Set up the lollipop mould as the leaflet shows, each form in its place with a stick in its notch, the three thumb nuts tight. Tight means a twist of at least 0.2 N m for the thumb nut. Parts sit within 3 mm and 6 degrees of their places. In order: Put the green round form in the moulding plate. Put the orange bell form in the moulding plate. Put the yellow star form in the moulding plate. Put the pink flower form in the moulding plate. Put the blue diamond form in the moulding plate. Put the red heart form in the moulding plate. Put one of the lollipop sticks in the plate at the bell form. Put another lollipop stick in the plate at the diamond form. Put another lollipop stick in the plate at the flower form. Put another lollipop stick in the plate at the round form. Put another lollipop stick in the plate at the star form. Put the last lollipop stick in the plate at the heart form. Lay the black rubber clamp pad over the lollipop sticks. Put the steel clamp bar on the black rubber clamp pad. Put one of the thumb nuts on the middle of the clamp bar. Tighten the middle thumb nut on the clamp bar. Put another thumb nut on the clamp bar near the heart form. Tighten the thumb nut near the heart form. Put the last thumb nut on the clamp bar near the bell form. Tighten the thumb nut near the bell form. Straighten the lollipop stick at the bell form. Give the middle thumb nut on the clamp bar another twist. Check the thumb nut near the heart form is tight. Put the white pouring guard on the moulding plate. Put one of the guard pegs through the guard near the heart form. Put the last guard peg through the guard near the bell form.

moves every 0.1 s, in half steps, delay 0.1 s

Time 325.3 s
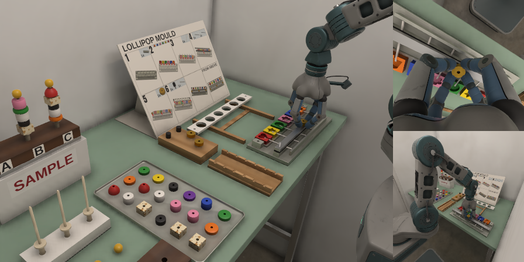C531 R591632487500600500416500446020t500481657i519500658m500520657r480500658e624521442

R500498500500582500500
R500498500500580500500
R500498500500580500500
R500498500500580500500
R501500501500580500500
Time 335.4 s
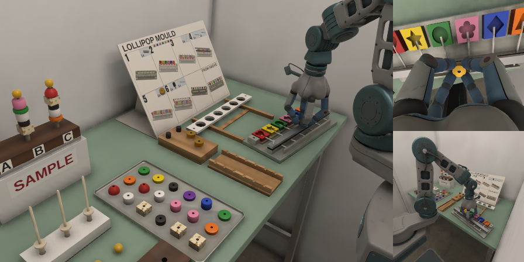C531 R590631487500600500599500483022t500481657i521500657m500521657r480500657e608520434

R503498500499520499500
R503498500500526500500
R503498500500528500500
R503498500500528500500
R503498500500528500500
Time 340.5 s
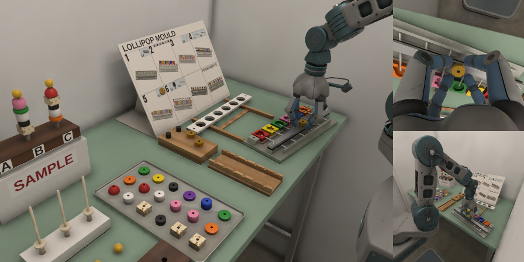C531 R590631487500600500415500448038t500472657i528500658m500528657r472500657e624521442

R500500500500396500500
R500500500500408500500
R500500500500424500500
R501500499500446500500
R501500499500466500500
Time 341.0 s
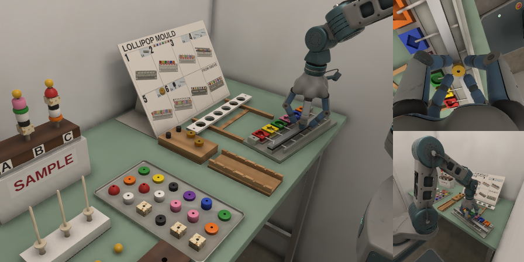C531 R591631487500600500475500403038t500472657i528500658m500528657r472500657e626522442

R500500500501482501500
hold
hold
Rt500505500i495500500m500496500r505500500
hold
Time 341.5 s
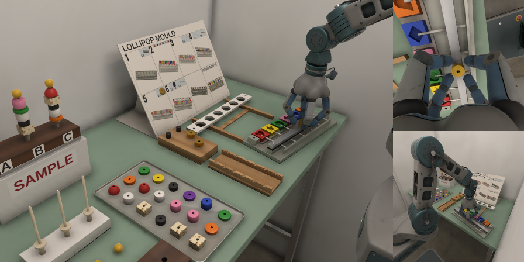C531 R591631487500600500483500401036t500473657i528500658m500528657r473500657e626522442

Rt500505500i495500500
Rt500505500i495500500m500496500r505500500
Rt500505500i495500500m500496500r505500500
Rt500505500i495500500m500496500r505500500
Rt500500499i495500500m500496501r499500500
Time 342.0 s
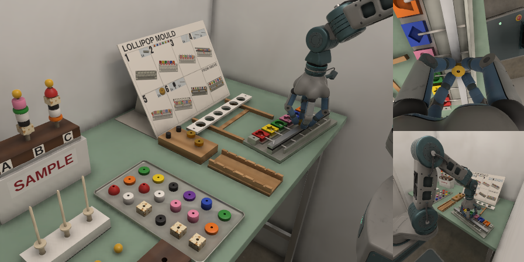C531 R591631487500600500483500401023t500480658i520500658m500522657r479500658e626522442

Rt500499499i500500499m500496500r499500499
Rt500505498i495500497m500497498r506500497
Rt500509497i491500495m500493496r512500495
Ri490500496
R500498500500504500500
R500498500500520500500m500492496
R500498500500538500500i490500496
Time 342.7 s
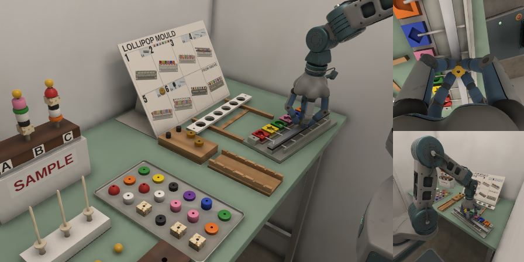C531 R591631487500600500477500403021t500481657i519500658m500520657r480500657e626522442

R500498500500554500500r511500496
R500498500500564500500i489500495m500491496
R500498500500568500500t500508496i488500494m500490495r513500494
R500500500500570500500i487500494m500489495
R500500500500570500500
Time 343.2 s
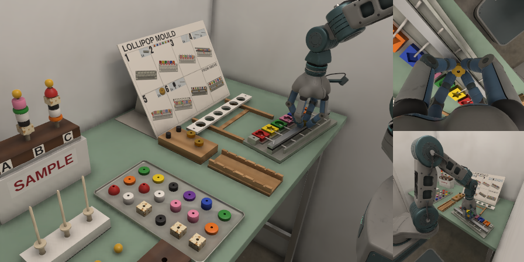C531 R591631487500600500427500431020t500481657i519500658m500520657r480500658e624521441

R500498500500570500500
R500498500500570500500
R500498500500568500500
R500498500499568501500
R500498500499568501500
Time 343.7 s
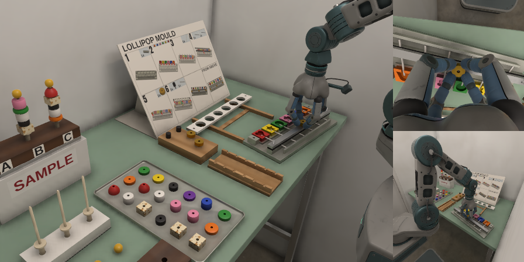C531 R591631487500600500401500489020t500481657i519500658m500520657r480500658e622521440

R500498500500564500500e497500500
R500498500500554500500
R500498500500540500500
R500498500500526500500
R500498500500512500500
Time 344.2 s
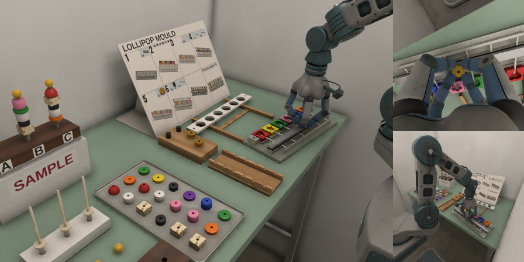C531 R591631487500600500405500531020t500481657i519500658m500520657r480500658e622520440

R500498500500504500500
hold
hold
R500498500500518500500
R500498500500538500500
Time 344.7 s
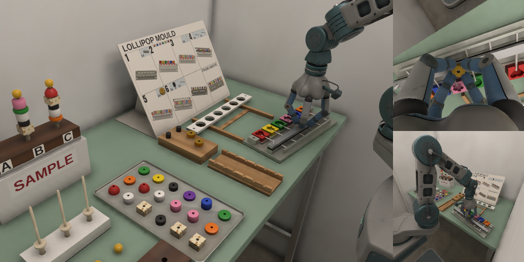C531 R591631487500600500407500536020t500481657i519500658m500520657r480500657e621520440

R500498500500556500500
R500498500500566500500
R500498500500568500500
R500498500500568500500
R500498500500570500500
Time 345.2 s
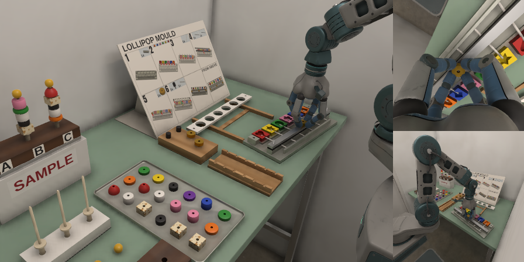C531 R590631487500600500439500579020t500481657i519500658m500520657r480500658e619520439

R500498500500570500500
R500498500500570500500t500508497i487499494m499488494r513499494
R500498500500570500500
R500498500500570500500
R501498499500568500500
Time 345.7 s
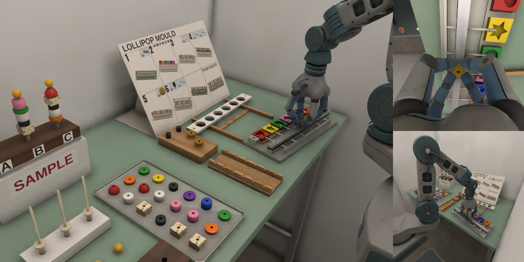C531 R590631487500600500500500600020t500481657i519500658m500520657r480500658e616520437

R501498499500562500500
R501498499500554500500
R501498499500540500500
R501498499500526500500
R501498499500512500500
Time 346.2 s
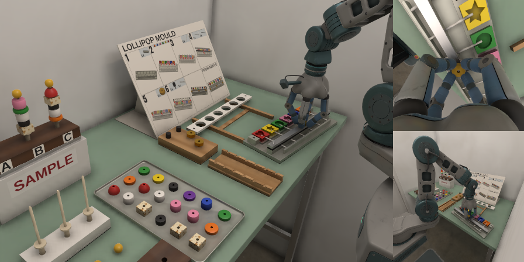C531 R590631487500600500549500587020t500481657i519500658m500520657r480500657e613520436

hold
hold
R501498499500518500500
R501498499500538500500
R501498499501554499500e497500497
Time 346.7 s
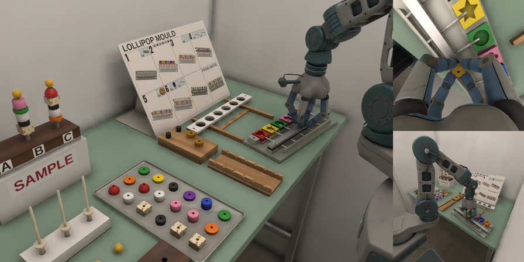C531 R590631487500600500562500579020t500481657i519500658m500520657r480500657e613520436

R501498499501564499500
R501498499500568500500
R501498499500570500500
R501498499500570500500
R501498499500570500500i486499493m499488494r513499494
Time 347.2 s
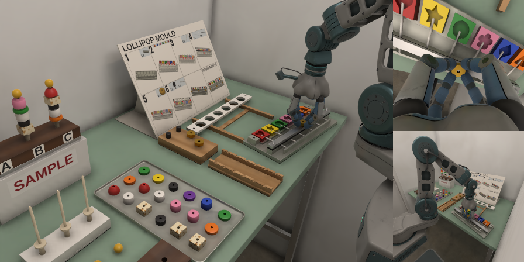C531 R590631487500600500596500528020t500481658i519500658m500520657r480500657e610520435

R501498499500570500500
R501498499499570499500
R501498499499570499500
R501498499500568500500i487499493m499489494r513499494
R501498499500562500500i487499493m499489494r513499494
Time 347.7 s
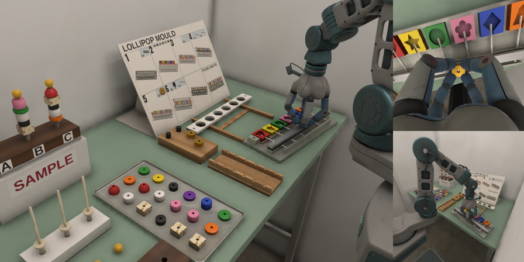C531 R590631487500600500593500464020t500481658i519500658m500520657r480500658e607520434

R501498499500554500500i487499493m499489494r513499494
R501498499500540500500i487499494m499489495r513499494
R500498497501526499500i487499494m499489495r513499494
R500498497500512497500i487499494m499489495r513499494
R500498497499504499500i487499494m499489495r513499494
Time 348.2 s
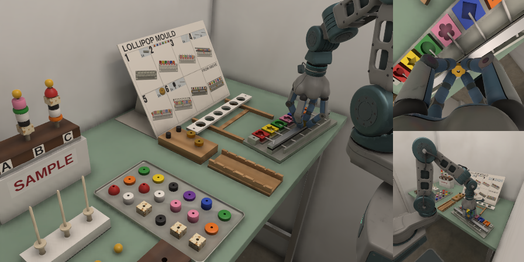C531 R590631487500600500577501436020t500481658i519500657m500520656r480500657e606520433

Ri487499494m499489495r513498495
Ri486498493m499489494r513498494
Rt500506498i490499495m499491496r510499496
Rt500502500i496500499m500497499r503500499
Rt500499500i501500500m500501500r499500500
Rt500497500i503500500m500503500r497500500
Rt500495499i505500499m500505499r495500499
R500500500t500492499i508500499m500508500r492500499
